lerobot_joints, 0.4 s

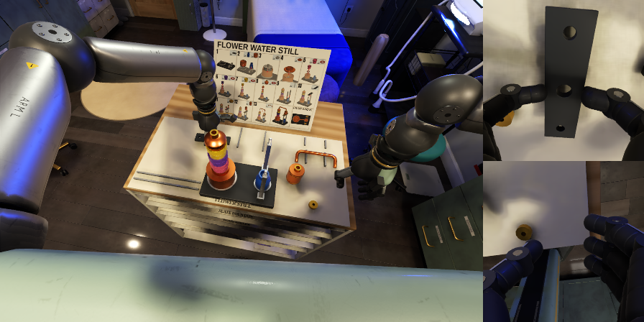R joints 107 65 -113 133 -79 -1 -102, 383 -301 991, 0 0 -100, -21 -98 0, 40, tips 0 -30 144, 23 28 146, 0 28 146, -23 28 147. L joints 95 16 -122 73 -62 13 143, 610 135 899, 0 0 -100, -99 10 0, 29, tips 0 25 129, 23 -96 135, 0 -22 131, -23 -91 139. Torso joints 804. Base. Head 3 58. Camera 125 2 1517, 53 3 -85, 5 -100 0
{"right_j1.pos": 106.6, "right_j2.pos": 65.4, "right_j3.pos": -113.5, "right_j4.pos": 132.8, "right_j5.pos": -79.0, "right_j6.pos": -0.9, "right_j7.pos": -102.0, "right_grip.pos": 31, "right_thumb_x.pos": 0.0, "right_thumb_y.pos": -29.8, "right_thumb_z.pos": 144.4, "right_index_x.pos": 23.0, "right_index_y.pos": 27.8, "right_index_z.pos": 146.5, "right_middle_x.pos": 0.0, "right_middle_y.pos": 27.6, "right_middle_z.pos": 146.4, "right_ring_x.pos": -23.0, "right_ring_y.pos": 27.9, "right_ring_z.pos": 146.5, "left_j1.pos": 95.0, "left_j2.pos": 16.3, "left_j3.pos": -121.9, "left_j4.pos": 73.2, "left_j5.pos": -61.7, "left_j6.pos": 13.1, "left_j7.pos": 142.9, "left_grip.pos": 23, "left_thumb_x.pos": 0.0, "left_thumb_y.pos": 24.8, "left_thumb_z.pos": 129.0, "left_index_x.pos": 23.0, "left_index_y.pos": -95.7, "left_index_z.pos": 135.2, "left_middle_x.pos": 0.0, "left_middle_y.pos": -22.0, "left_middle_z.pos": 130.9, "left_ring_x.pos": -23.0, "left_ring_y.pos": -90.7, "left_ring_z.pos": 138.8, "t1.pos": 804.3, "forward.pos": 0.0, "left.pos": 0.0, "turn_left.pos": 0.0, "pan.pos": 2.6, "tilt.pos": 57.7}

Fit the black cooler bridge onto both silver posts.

{"right_j1.pos": 106.6, "right_j2.pos": 65.4, "right_j3.pos": -113.5, "right_j4.pos": 132.8, "right_j5.pos": -79.0, "right_j6.pos": -1.0, "right_j7.pos": -102.0, "right_grip.pos": 32, "right_thumb_x.pos": 0.0, "right_thumb_y.pos": -29.9, "right_thumb_z.pos": 144.4, "right_index_x.pos": 23.0, "right_index_y.pos": 27.9, "right_index_z.pos": 146.4, "right_middle_x.pos": 0.0, "right_middle_y.pos": 27.7, "right_middle_z.pos": 146.3, "right_ring_x.pos": -23.0, "right_ring_y.pos": 28.0, "right_ring_z.pos": 146.5, "left_j1.pos": 98.3, "left_j2.pos": 12.0, "left_j3.pos": -122.5, "left_j4.pos": 71.9, "left_j5.pos": -63.2, "left_j6.pos": 16.4, "left_j7.pos": 133.5, "left_grip.pos": 11, "left_thumb_x.pos": 0.0, "left_thumb_y.pos": 15.2, "left_thumb_z.pos": 124.8, "left_index_x.pos": 23.0, "left_index_y.pos": -92.7, "left_index_z.pos": 137.1, "left_middle_x.pos": 0.0, "left_middle_y.pos": -7.5, "left_middle_z.pos": 123.4, "left_ring_x.pos": -23.0, "left_ring_y.pos": -93.2, "left_ring_z.pos": 137.3, "t1.pos": 804.4, "forward.pos": 0.0, "left.pos": 0.0, "turn_left.pos": 0.0, "pan.pos": 2.6, "tilt.pos": 57.6}
